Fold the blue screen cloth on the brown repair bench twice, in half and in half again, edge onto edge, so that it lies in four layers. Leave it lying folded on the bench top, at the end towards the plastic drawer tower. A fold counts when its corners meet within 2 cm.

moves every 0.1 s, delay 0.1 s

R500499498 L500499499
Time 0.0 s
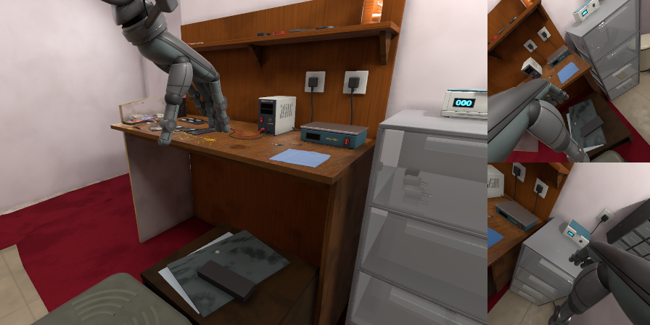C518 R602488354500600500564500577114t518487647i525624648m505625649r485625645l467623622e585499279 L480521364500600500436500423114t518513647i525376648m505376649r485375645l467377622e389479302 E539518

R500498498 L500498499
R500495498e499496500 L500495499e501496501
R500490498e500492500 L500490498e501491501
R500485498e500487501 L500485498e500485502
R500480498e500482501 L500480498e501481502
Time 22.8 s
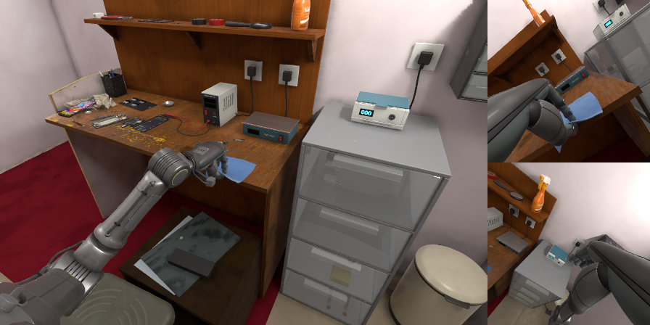C534 R573482375500600500546500589114t518487647i525624648m505625649r485625645l467623622e572493297 L484621420521590537457543420000t519461647i522444648m507448579r489452571l475452564e407628335 E527534

L505493508479501511500m500499497r499499497l500499498
L505493508480500511500l500499498
L506494508480500511500m500499498r500499498
L506495508480500512500r500498499l500499499
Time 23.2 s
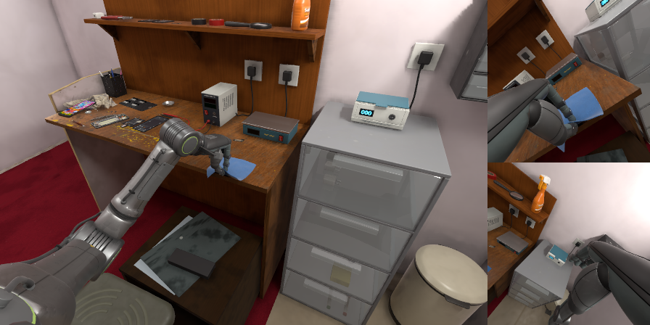C534 R573482375500600500546500589114t518487647i525624648m505625649r485625645l467623622e572493297 L485620421510598517453519414000t518460647i522444648m507447576r488451568l474451562e414621345 E527534

L506495509480500512500r500498499
L507494511480500511500
L510493516480500511500
L512491520481500511500
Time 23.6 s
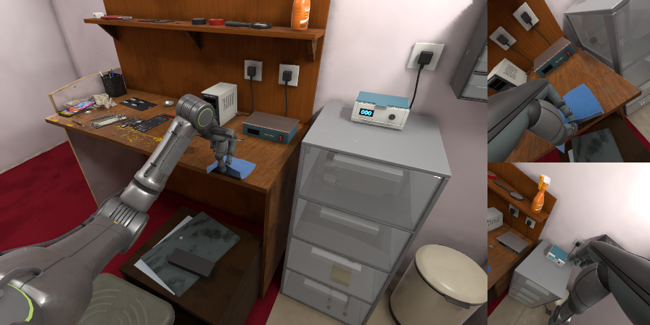C534 R573482374500600500546500589114t518487647i525624648m505625649r485625645l467623622e572493297 L486618424495599489453488413000t518460647i522444648m507447575r488449567l474450561e432608357 E527534

L513491521484500509500
L512491519489500507500
L508494512494500504500
hold
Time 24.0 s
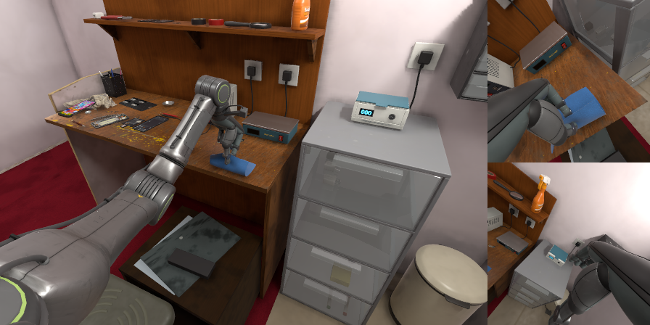C534 R573482374500600500546500589114t518487647i525624648m505625649r485625645l467623622e571493297 L489616430485595471455468417000t518460647i522444648m507447575r488449567l474450561e444598363 E527534

hold
hold
hold
hold
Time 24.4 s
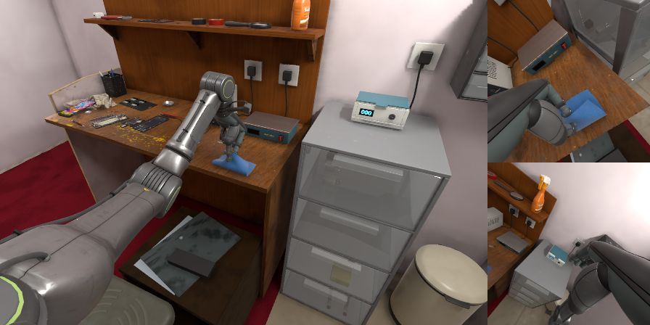C534 R572482374500600500546500589114t518487647i525624648m505625649r485625645l467623622e571493297 L490615431484594469455465418000t518460647i522444648m507447575r488449567l474450561e447595365 E527534

L502498503501500500500
L504498508
L507499513501500500500
L509501516
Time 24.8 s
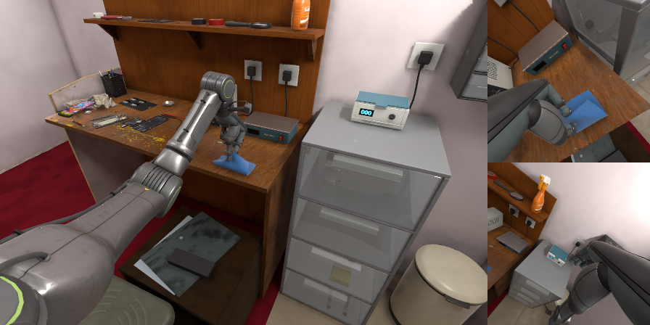C534 R572482374500600500546500589114t518487647i525624648m505625649r485625645l467623622e572493297 L491615433484594470455466417000t518460647i522444648m507447575r488449567l474450561e448595365 E527534

L509504514
L507506511
L504506506
L502505504
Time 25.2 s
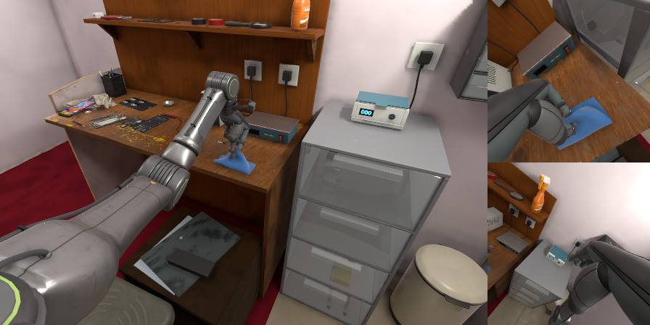C534 R572482374500600500546500589114t518487647i525624648m505625649r485625645l467623622e571493297 L494617438484594470455466418000t518460647i522444648m507447575r488449567l474450561e452591366 E527534

hold
hold
hold
hold
hold
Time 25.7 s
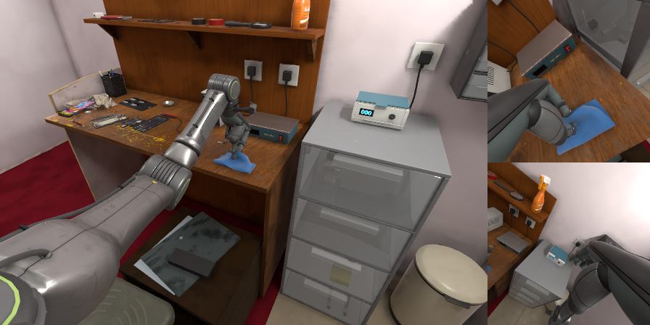C534 R572482374500600500546500589114t518487647i525624648m505625649r485625645l467623622e571493297 L494619439484594470455466417000t518460647i522444648m507447575r488449567l474450561e453591366 E527534

Lt500496499i499502499m500500502r500500501l500500501
Lt500511501i497481503m500501507r500500504l501503503
Lt500525501i497465502m500501510r500503509l501504506
Lt500527501i498462501r500502506l500502505
Li499474499m500499504l500500504
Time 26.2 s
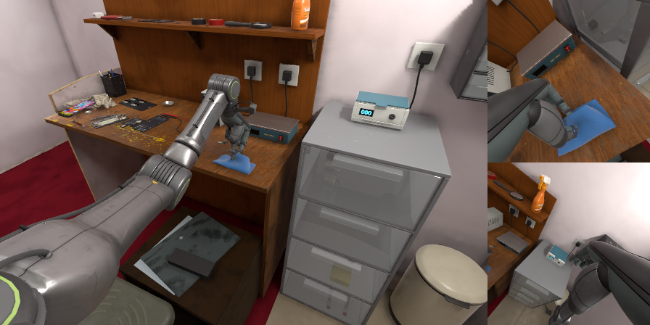C534 R572482374500600500546500589114t518487647i525624648m505625649r485625645l467623622e571493297 L494619439484594470455466417017t518471648i519426650m507448582r488451572l475453564e453591366 E527534

Lm500500504r500500502l501500502
Li499491500r500500502l501500502
Li499492500r500500502l501500502
Lr500500502l500500502
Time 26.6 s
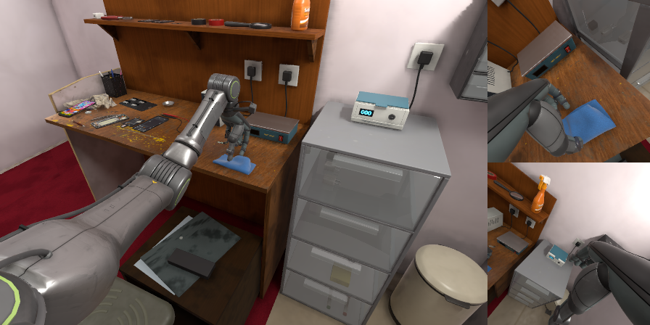C534 R572482374500600500546500589114t518487647i525624648m505625649r485625645l467623622e571493297 L494618439484594471455467417045t518489648i518404649m507448588r488452576l475454569e453591366 E527534

Li499492500l500500502
hold
Li500492499
hold
Li500492500
L501500500502500499500
